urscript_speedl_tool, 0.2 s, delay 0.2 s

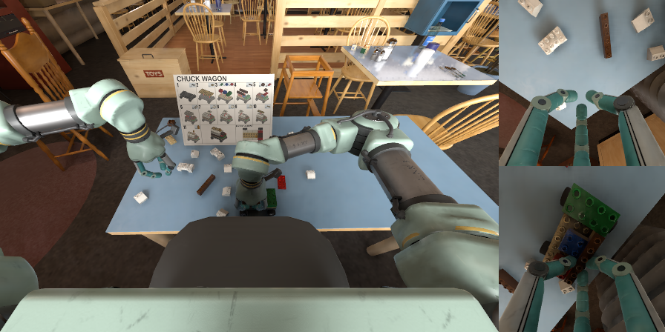R 5 510 241, -1 100 2, 1 2 -100, 15, tips 0 -18 147, 12 8 145, -11 8 146. L -278 432 319, 0 100 0, 97 0 -23, 16, tips 0 16 146, 14 -8 146, -13 -8 147. Base. Head 0 52. Camera 1292, 0 79 62, 100 0 0

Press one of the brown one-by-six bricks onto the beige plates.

speedl(in_tool([0.000, 0.001, 0.009, 0.00, 0.00, 0.00]), a=5) # right
rq_move(255) # right
set_thumb([0.000, 0.000, 0.000]) # right
set_index([0.000, 0.000, 0.000]) # right
set_middle([-0.001, -0.006, 0.002]) # right
speedl(in_tool([0.000, 0.000, 0.000, 0.00, 0.00, 0.00]), a=5) # left
rq_move(226) # left
set_thumb([0.000, 0.000, 0.000]) # left
set_index([0.000, 0.000, 0.000]) # left
set_middle([0.000, 0.000, 0.000]) # left
set_base([0.000, 0.000, 0.00])
set_head([0.00, 0.00])
